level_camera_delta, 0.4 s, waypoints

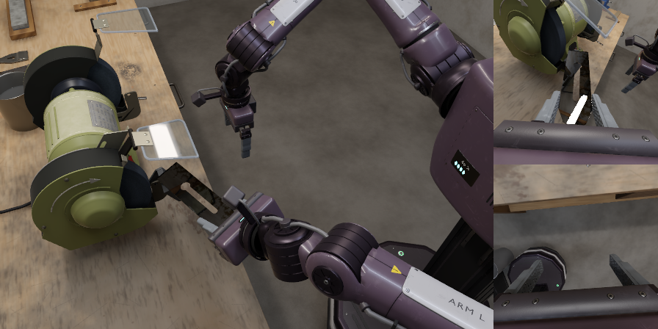R -24 755 724, 0 100 0, -36 0 93, 110. L -51 614 403, -55 54 64, 70 -14 71, 51. Camera 796, 0 77 64, 100 0 0

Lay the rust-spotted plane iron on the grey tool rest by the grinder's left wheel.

R500500500 L438506541503518499490
